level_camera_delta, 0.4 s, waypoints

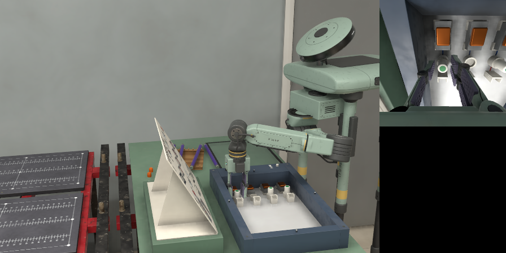R 162 812 1628, 0 100 0, 99 0 16, 36. Base. Camera 1675, -1 32 95, 100 2 0

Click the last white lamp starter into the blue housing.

R498472505500497500500 B500500500
